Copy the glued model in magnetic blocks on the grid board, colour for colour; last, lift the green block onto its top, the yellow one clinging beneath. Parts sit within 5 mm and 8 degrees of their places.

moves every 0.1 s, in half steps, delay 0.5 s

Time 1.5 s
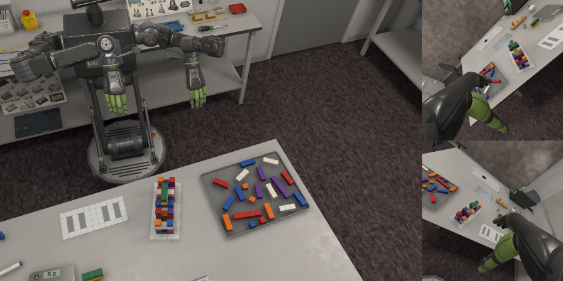C554 R428756481500600500526500403096t515488623i521606624m504606625r487607622l472604602e348723485 L495780514500600500474500596096t515512623i521394624m504394625r487393622l472396602e520776592

hold
hold
hold
B501500501
B504503506
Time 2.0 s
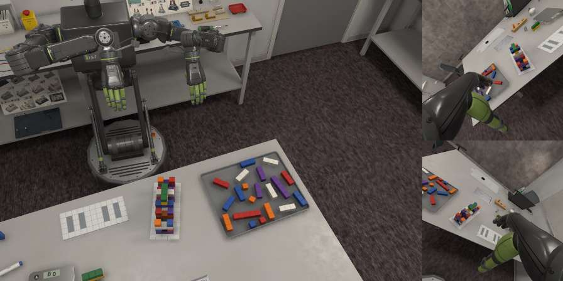C554 R428750481500600500526500403096t515488623i521606624m504606625r487607622l472604602e348714485 L495774514500600500474500596096t515512623i521394624m504394625r487393622l472396602e519768592

B510509514
R502498499 B516516524
B523522534
B529528543
B534533551
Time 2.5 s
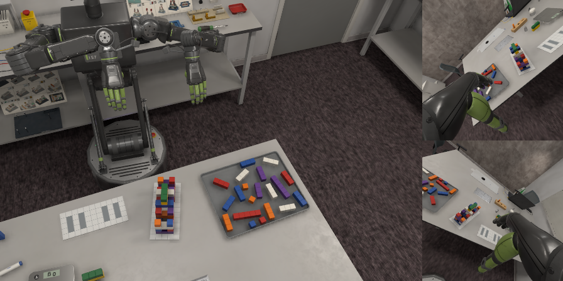C554 R428750481500600500526500403096t515488623i521606624m504606625r487607622l472604602e348715484 L495773514500600500473500596096t515512623i521394624m504394625r487393622l472396602e519769592

B538538558
B542542565
B545545570
B547547573
B548550575
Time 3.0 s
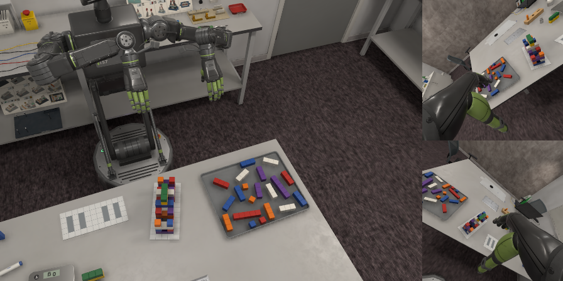C554 R453750479501600500537500407096t515488623i521606624m504606625r487607622l472604602e370715474 L516773520501600500462500593096t515512623i521394624m504394625r487393622l472396602e529769599

B549551576
B549551577
B548549575
B546547572
B544544568
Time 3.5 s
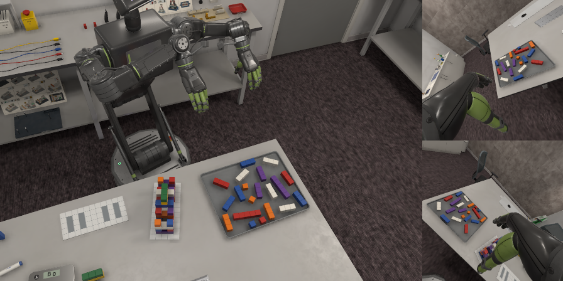C554 R501750482500600500557500418096t515488623i521606624m504606625r487607622l472604602e425715459 L553773536500600500442500582096t515512623i521394624m504394625r487393622l472396602e549769618

B541541562
B537537556
B532531549
B527526541
B521520532
